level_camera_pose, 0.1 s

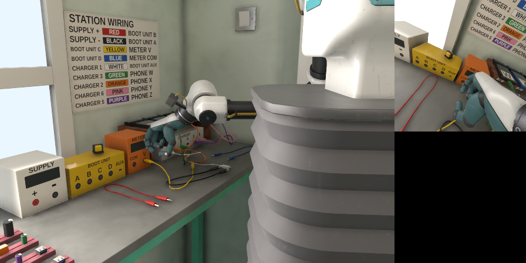R -119 284 905, -23 96 -13, -78 -10 62, 10, tips 17 29 106, 18 65 108, 7 43 74, -10 40 66, -22 39 60. Base. Camera 361, 0 23 97, 100 0 0
R470571476477596487422490562010t500500500i500500500m500500500r500500500l500500500 B500500500

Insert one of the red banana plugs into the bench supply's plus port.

R471571472482596480408490537010i500501500m500501499
